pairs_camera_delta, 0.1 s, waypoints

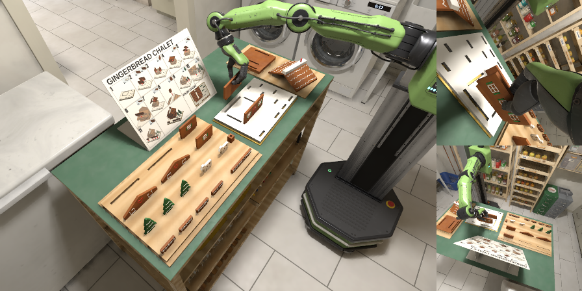R 66 -256 1084, -17 83 54, 92 33 -22, 2, tips 16 35 124, 19 53 126, 5 52 125, -12 49 120. Base. Camera 836, -1 -62 -78

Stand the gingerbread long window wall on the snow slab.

position x=+0 y=+12 z=+16 rotation rx=-0.1 ry=+0.3 rz=+0.2 grip=-2 thumb thumb_x=+0 thumb_y=+20 thumb_z=-8 index index_x=+0 index_y=-17 index_z=-7 middle middle_x=+0 middle_y=-3 middle_z=-2 ring ring_x=+0 ring_y=-3 ring_z=-2 | base forward=+0 left=+0 turn_left=+0.0
